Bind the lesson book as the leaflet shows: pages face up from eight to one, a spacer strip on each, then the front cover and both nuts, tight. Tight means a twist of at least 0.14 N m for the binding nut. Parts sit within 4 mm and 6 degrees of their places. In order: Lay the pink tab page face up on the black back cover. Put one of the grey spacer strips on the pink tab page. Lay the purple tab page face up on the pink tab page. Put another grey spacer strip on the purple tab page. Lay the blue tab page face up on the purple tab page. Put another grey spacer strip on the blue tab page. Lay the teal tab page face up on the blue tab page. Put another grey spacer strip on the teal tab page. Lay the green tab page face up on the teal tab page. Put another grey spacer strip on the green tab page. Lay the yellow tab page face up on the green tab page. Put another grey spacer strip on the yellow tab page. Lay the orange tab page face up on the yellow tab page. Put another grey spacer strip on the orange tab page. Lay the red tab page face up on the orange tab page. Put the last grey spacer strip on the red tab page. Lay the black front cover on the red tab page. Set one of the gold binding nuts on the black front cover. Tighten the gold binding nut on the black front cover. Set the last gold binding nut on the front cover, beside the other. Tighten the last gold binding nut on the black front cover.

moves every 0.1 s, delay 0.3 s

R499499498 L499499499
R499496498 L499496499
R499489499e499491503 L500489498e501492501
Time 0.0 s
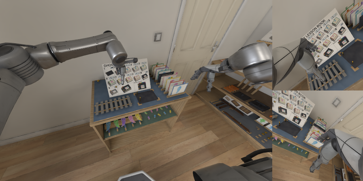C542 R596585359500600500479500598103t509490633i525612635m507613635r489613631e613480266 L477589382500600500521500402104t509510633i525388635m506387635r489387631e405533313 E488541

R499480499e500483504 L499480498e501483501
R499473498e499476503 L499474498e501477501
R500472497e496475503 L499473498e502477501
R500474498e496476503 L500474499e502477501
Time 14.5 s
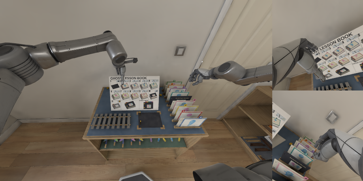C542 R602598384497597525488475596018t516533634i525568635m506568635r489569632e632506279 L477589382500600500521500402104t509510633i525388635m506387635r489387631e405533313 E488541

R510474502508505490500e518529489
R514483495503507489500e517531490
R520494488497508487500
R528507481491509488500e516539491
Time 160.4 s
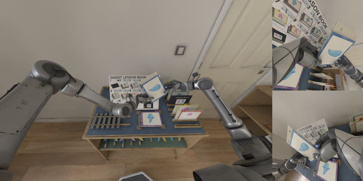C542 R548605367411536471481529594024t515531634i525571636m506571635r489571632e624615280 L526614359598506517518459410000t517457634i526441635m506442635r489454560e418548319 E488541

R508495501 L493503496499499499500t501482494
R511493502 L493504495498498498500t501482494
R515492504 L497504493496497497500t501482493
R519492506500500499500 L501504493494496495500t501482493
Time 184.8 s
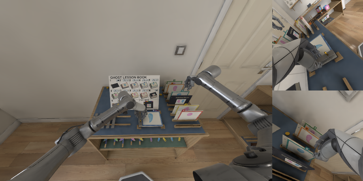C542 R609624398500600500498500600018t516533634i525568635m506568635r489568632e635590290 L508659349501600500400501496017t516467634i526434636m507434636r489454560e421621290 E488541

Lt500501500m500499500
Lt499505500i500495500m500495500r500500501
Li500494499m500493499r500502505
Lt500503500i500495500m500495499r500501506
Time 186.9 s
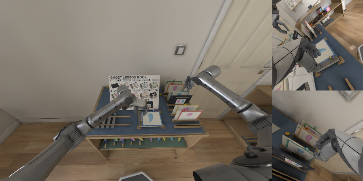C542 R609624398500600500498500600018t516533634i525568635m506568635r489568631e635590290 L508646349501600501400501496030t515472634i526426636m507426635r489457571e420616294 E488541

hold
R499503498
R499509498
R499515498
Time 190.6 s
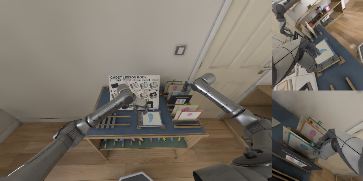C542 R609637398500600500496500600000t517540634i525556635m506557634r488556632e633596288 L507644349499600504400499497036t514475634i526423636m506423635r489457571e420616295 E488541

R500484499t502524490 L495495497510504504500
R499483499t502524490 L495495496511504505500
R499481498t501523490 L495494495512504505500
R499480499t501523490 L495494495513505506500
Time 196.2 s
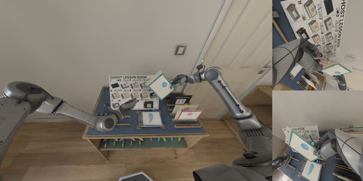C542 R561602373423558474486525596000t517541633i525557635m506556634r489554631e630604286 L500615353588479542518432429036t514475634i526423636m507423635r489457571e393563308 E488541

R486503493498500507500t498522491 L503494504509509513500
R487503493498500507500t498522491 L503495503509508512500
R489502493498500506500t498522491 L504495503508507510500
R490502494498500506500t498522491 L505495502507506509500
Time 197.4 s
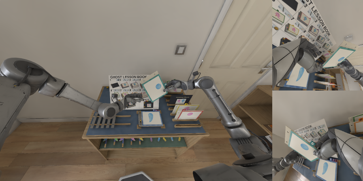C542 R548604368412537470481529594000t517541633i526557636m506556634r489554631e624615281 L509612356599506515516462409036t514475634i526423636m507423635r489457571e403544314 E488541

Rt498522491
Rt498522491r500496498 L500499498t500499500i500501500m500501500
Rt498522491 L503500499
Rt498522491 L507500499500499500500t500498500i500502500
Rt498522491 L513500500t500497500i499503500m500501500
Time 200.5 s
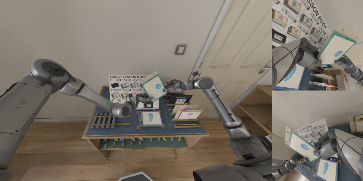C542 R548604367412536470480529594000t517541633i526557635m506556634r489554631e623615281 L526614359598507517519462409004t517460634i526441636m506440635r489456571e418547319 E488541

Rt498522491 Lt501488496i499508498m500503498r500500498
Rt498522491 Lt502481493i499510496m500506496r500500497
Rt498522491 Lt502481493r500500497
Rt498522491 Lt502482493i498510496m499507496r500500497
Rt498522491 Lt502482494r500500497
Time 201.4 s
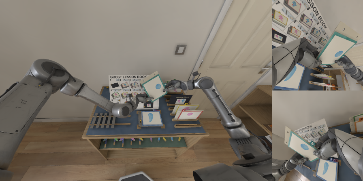C542 R548604367412536470480529594000t517541633i526557635m506556634r489554631e623615281 L526614359598507517519462409000t517459634i527443635m506443634r489456566e418547319 E488541

Rt499506499i499496499m500499500r500499500 Lt502483493i496510496
Rt500499500i500501500m500501500r500501500 Lt502483494r500499498
Lt502483494
Ri500501499r500501500 Lt502483494r500499499
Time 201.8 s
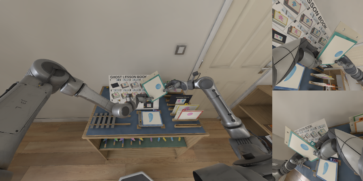C542 R548604367412536470480529594000t517540634i525557636m506556634r489554631e623615281 L526614359598507517519462409000t517459634i527443636m507442635r489455562e418547319 E488541

Rt500500499i500501500m500501500r500502500 Lt502483494
R499499498t500498500i500503500m500503500r500504500 Lt502483494
Rt499493500i500509500m500508501r500508500 Lt502483494
Rt498491501i500511500m500511501r500513500 Lt502483494m499506497
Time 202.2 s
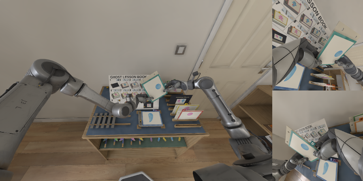C542 R548604367412536470480529594003t517538634i525559635m506557634r489556631e623615281 L526614359598507517519462409000t517459634i525442636m507443635r489454560e418547319 E488541

Rt499494501m500509501r500511500 Lt502483494i498511496
Rt500498500 Lt502483494
Lt502483494
Ri499500500m500501500 Lt502483494
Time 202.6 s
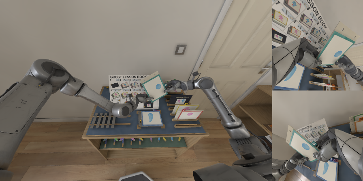C542 R548604367412536470480529594021t515531634i525569636m506567635r489567631e623616281 L526614359598507517519462409000t517459634i525442636m506443635r489454560e418547319 E488541

Lt502483493i498511495
Lt502483493
Lt502483494
Lt502483494
L499499498t502483494
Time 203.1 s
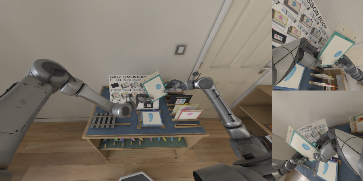C542 R548604367412536470480529594024t515531634i525571636m507570635r489571631e623616281 L526614359598507517519462409000t517459634i525442636m506443635r489454560e418547319 E488541

R502497500 L496501498t502483494
R505496501 L493503497499500500500t502483494
R509494502 L493504496498499499500t501483494
R512493503 L495504495497497497500t501483494
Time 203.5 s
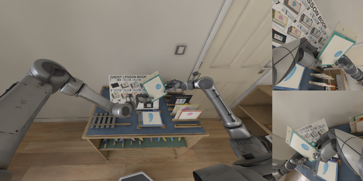C542 R548604367412536470480529594024t515531634i524571636m507571635r489571631e623616281 L526614359598507517519462409000t517459634i525443635m506443635r489454560e418547319 E488541

R517492505 L498504494496496496500t501483494
R520491507500500499500 L502503493495496495500t501483494
R522491511501500497500 L505503492494495494500t501483494
R522492516502500495500 L505503491493494493500t501483494e506511501
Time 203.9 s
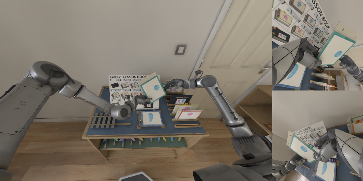C542 R552602369411536470480529594024t515531634i524571636m507571635r489571631e625614281 L524616358598506519520459411000t517459634i525443635m506443635r489454560e416549319 E488541

R522494523503500491500e502481521 L505504490491493493500t501483494
R520497528504500488500t500501500i500497499m500499500r500499500 L506504489490492492500t501483494
R520499532505500486500t500500501i500498499m500500501r500498500 L507505487489491491500t501483494
R519498533505500485500t500507499i500496499m500498500 L508504487489491490500t501483493
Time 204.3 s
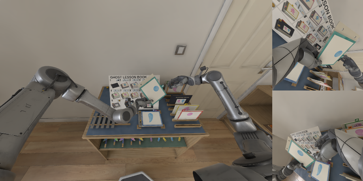C542 R560600374413539471481529594024t515531634i524571636m507571635r489571631e627609284 L525618355597500525522450416000t517459634i525443635m506443635r489454560e417554319 E488541

R520498534505500485500t500501500i500500501 L509505487489491490500t501483493
R520499534506500485500t500502499i500501500 L509505487489491491500t501483493
R520500534506500485500t501509498i500496499m500496499 L508504488489491491500t501483494
R519500534506501485500t500499500i500499500m500499500 L507504488489491491500t501483494
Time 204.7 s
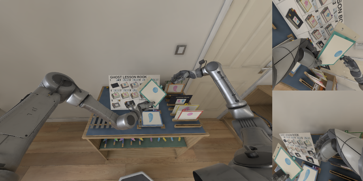C542 R571600389423558473486526596018t516534634i524567635m507569635r489569631e627600295 L528619351592493539524433430000t517459634i525442635m506443635r489454560e419560319 E488541

R519499534505501484500t500502500i500498500m500499500 L508504488490491490500t501483494
R519499533505500484500t499495502i500502501m500501501 L509504487490491490500t501483494
R519499533506500484500 L509504487489491490500t501483494
R518500533506500485500m500501500 L509504487489491491500t501483494
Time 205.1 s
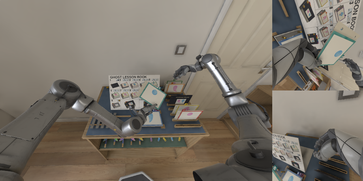C542 R580601403436574478490521597013t516537633i525566635m506567635r489569631e624591306 L531621347585488552523420444000t517459634i525442635m506443635r489454560e422569318 E488541

R518500533506501485500t500499500 L508503488489491491500t501483493
R518500533506500484500 L508504488489491490500t501483493
R518502531506500484500 L508504488489491490500t501483494
R517504529506500484500 L509504488489491491500t501483494i498512495
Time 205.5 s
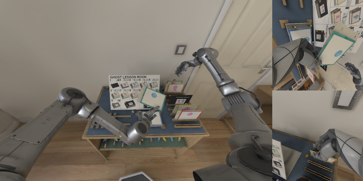C542 R589602418453586483494516598018t516533635i524568636m507568635r489569631e618582316 L535623343576486564518410460000t517459634i525442635m506443635r489454560e426578316 E488541

R516507524506500485500 L508505488489491491500t501483494
R515510519506500485500 L508506489490491491500t501483494
R514514512506500486500 L506509491491492492500t501483494
R511517506505500487500 L505511493491493492500t501483494
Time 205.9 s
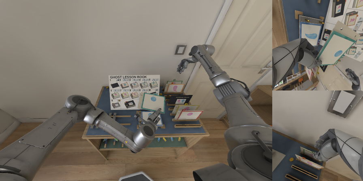C542 R598604431472595489496510599018t516533634i524568636m507568635r489569631e610574325 L538625340565488575509403477000t517459634i526443635m506443635r489454560e430587314 E488541

R509520501505500488500 L503514495492493493500t501483494
R507520499504500490500 L502515496493494494500t501483493m500505497
R505520498503500492500 L500516497494495495500t501483493
R503519498502500495500 L499515498494496495500t501483494
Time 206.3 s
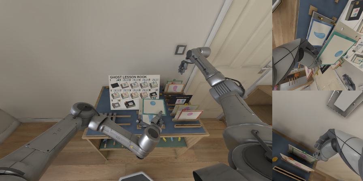C542 R605611437490599495497504600018t516533634i524568636m507568635r489569631e606574328 L540630337555492583499400491000t517459634i526443635m506443635r489454560e434596310 E488541

R501517498502500497500 L499513498495496496500t501483494
R500513498 L500510498497497497500t501483494
R499510498 L500508498498498498500t501483494
R499507498 L500505499498499498500t501483494
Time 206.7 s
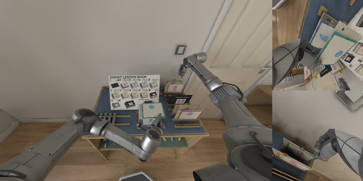C542 R607619437500600499497501600018t516533634i524568636m507568635r489569631e608580325 L540637337548496588492400500000t517459634i526443635m507442634r489454560e435603306 E488541

R499503498 L499502499t501483494
Lt501483494
Lt501483494
Lt501483494i496512495
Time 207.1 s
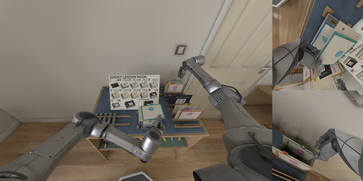C542 R607624437500600500497500600018t516533634i524568636m507568635r489569631e607582324 L540640337545497589488401503000t517459634i526443635m507442634r489454560e435606304 E488541

Lt501483494
Lt501483494
Lt501483494
R499497498 Lt501483494m500505498
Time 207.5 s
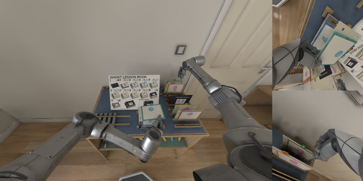C542 R608624437500600500497500600018t516533634i524568636m507568635r489569631e608583324 L540640337545498589488401503000t517459634i525443635m507442634r489454560e435606304 E488541

Lt501483494
Lt501483494
Lt501483494
Lt501483494
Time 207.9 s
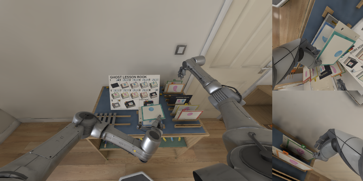C542 R608624437500600500497500600018t516533634i524568636m507568635r489569631e608583324 L540640337545498589488401503000t517458634i525442636m507442635r489454560e435606304 E488541

L499501499t501483494
L499503499t501484494
L499505499501501500500t501484494
L499507499t501484494
L499507499t501483494
L500505498t501483494
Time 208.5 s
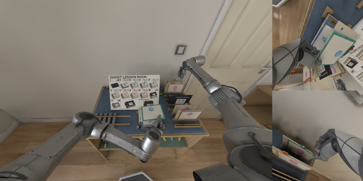C542 R608623437500600500497500600018t516533634i524568636m507568635r489569631e608583324 L540641337545498589488401503000t517458634i525442636m507442635r489454560e435606304 E488541

L500503498t501484494
L499502499t501484494
L499501499t501484494
Lt501483494
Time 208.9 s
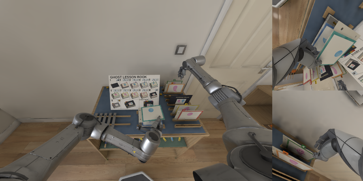C542 R608623437500600500497500600018t516533634i524568636m507568635r489569631e608583324 L540644337546497589488401503000t517458634i525442636m507442635r489454560e434608303 E488541

Lt501483494
Lt501484494
Lt501484494
L499499499501501500500t501484494
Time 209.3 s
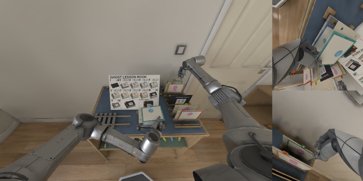C542 R608623437500600500497500600018t516533634i524568636m507568635r489569631e608583324 L540645337546497589488401503000t517458634i525442636m507442635r489454560e434608303 E488541

L499500499t501484494
L499501499t501484494
L500502499500501499500t501484494
L500502499t501484494
L499502499t501484494
L499503498t501484494
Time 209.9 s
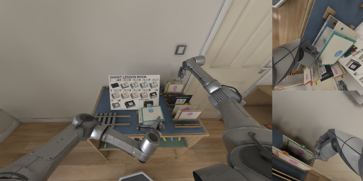C542 R608623437500600500497500600018t516533634i524568636m507568635r489569631e608583324 L540645337547496588488401502000t517458634i525442636m507442635r489454560e434608303 E488541

L499503498t501484494
L499503499t501484494
L499503499t501484494
L499503499t501484494
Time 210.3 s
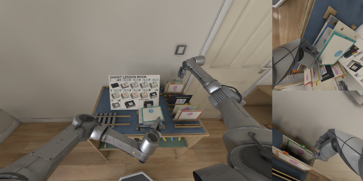C542 R608623437500600500497500600018t516533634i524568636m507568635r489569631e608583324 L540647337547496588488401502000t517458634i525442636m507442635r489454560e434609302 E488541

Lt501484494
Lt501484494
Lt501484494
Lt501484494
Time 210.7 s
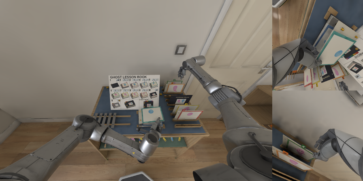C542 R608623437500600500497500600018t516533634i524568636m507568635r489569631e608583324 L540648337547496588488401502000t517458634i525442636m507442635r489454560e434609302 E488541

Lt501484494
L500499499499500500500t501484494
L499499500497500499500t501484494
L499499500497500499500t501484494
L499501500498499499500t501484494
L499503500498499498500t501484494
L499504499499500497500t501484494
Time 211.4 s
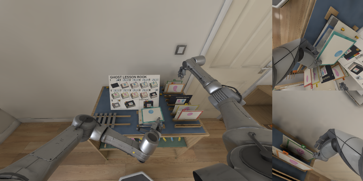C542 R608623437500600500497500600018t516533634i524568636m507568635r489569631e608583324 L540649337547498588487401505000t517458634i525442636m507442635r489454560e433609302 E488541

L498503499500500497500t501484494
L499502499t501484494
Lt501484494
Lt501484494
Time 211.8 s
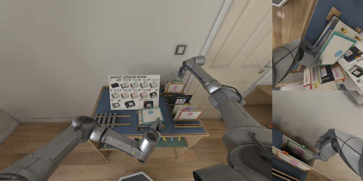C542 R608623437500600500497500600018t516533634i524568636m507568635r489569631e608583324 L540650337547499588484401507000t517459634i525442635m507442635r489454560e433610301 E488541

L499499499t501484494
Lt501484494
Lt501492497i499506498m499503499
Lt500499500i500501500m500501500
Lt500501500i500499500m500499500
hold
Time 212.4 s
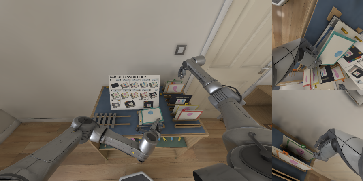C542 R608623437500600500497500600018t516533634i524568636m507568635r489569631e608583324 L540651337547498588483402507000t517459634i525442636m507442635r489454560e432611301 E488541

Lt500500499i500499500m500499500
Lt500501500m500498500
Lt500503500i499497500m500496500
Li499496499
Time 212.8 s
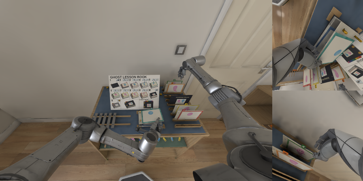C542 R608623437500600500497500600018t516533634i524568636m507568635r489569631e608583324 L540651337547498588483402507004t517461634i525441636m507441635r489454560e432611301 E488541

Lt500501500
Lt500499500
Li500501500
hold
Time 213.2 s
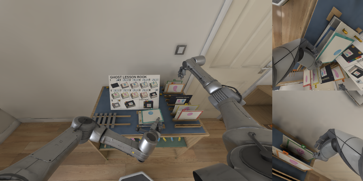C542 R608623437500600500497500600018t516533634i524568636m507568635r489569631e608583324 L540651337547498588483402507009t516463634i525437636m507438635r489454560e432611301 E488541

hold
L503499498
L507499497
L512499495
L515499494
L515499492
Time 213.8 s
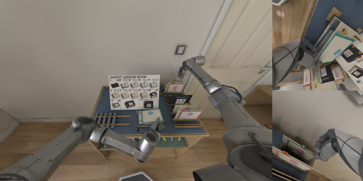C542 R608623437500600500497500600018t516533634i524568636m507568635r489569631e608583324 L540651337547498588483402507009t516462634i524437635m507437635r489454560e433611301 E488541

L513498490
L510497487
L509497485
L506497486
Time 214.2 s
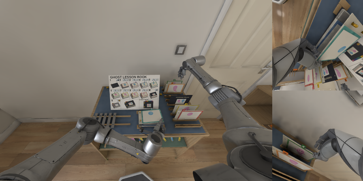C542 R608624437500600500497500600018t516533634i524568636m507568635r489569631e608583324 L546651335547498588483402507009t516462634i524437635m507437635r489454560e438612300 E488541

L504497490
L502498494
Li501499500r500501502
Lt500501500m500499500r500501505
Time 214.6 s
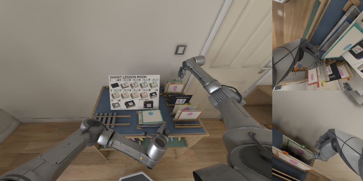C542 R608623437500600500497500600018t516533634i524568636m507568635r489569631e608583324 L550650330547498588483402507009t516462634i524437635m507437635r489454560e443614299 E488541

Lr500501506
L499498499t500502500i500498500m500498500r500501506
L498492498i500499500r500501505
L496485497t500502500i500498500m500498500r500501504
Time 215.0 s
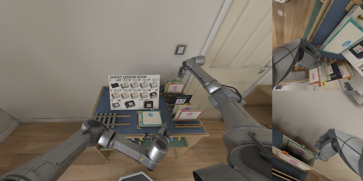C542 R608623437500600500497500600018t516533634i524568636m507568635r489569631e608583324 L551650329547498588483402507010t516462634i525436635m507437635r489455563e443614298 E488541

L494477496
L491472497498499499500t500502500i500498500m500498500
L485473498494495499500r500500501
L479479500491492499500t500502500i500498500m500498500
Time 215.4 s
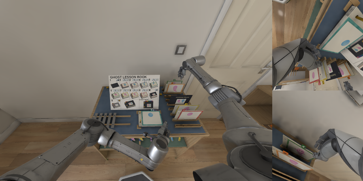C542 R607623437500600500497500600018t516533634i524568636m507568635r489569631e608583324 L550648329547498588483402507013t516464634i525435635m507435635r489456569e443613299 E488541

L477487501488490499500
L477492503487489498500t500502500i500498500m500498500
L478495504487488498500
L478496504487487498500t500502500i500498500m500498500
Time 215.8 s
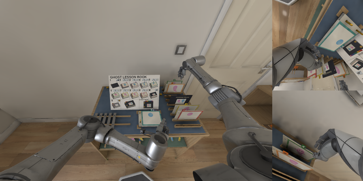C542 R608623437500600500497500600018t516533634i524568636m507568635r489569631e608583324 L544638328542504591482403513018t516466634i525433635m507432635r489456571e439610302 E488541

L478497504487487498500t500502500i500498500
L478496503487488497500m500498500
L477496504487488497500t500502500i500498500
L477497504487488497500m500498500
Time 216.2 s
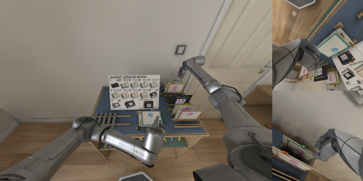C542 R608623437500600500497500600018t516533634i524568636m507568635r489569631e608583324 L535636330528521594476407528022t515468634i525430635m507430635r489456571e435611301 E488541

L477497504488487497500t500502500i500498500
L478496504488487496500
L478496505488487496500
L477497505488488496500e487496502
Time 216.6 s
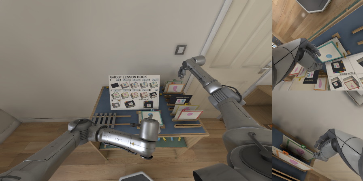C542 R608623437500600500497500600018t516533634i524568636m507568635r489569631e608583324 L525636332513538592466415540026t515471634i525428635m507428635r489456571e430613299 E488541

L477497505488488496500e484489506
L477497505488487496500
L477497505489487495500
R499499498 L477498505489487495500
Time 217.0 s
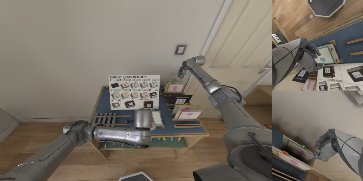C542 R608623437500600500497500600018t516533634i524568636m507568635r489569631e608583324 L516635334502551586455423546028t515472634i525427635m507427635r489456571e426614298 E488541

L477498506489487495500
L477499506489487495500
L477499505489487495500
L476500505489487495500
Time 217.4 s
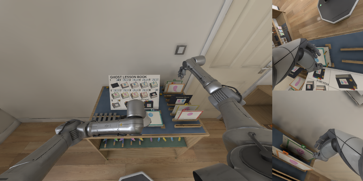C542 R608623437500600500497500600018t516533634i524568636m507568635r489569631e608583324 L505635336490566574441436549029t515472634i525427635m507427635r489456571e420613297 E488541

L475500505489487494500
L476500505490488494500
L475500505490487494500
L475500506490487494500
